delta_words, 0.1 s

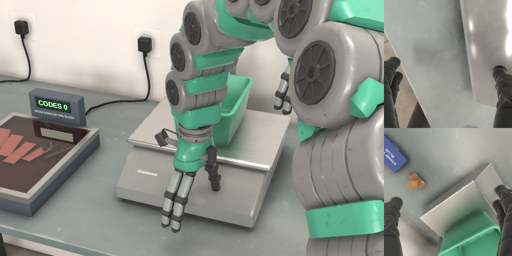R 233 443 909, 0 100 0, -82 0 -58, 126, tips 0 -75 146, 12 74 147, -12 74 147. L 11 617 799, 0 100 1, 57 -1 82, 126, tips 0 74 146, 12 -74 147, -12 -74 147. Camera 696, 1 50 87, 100 -1 0

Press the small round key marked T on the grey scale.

L left 2 up 14 near 7 tipnear 1t500501500
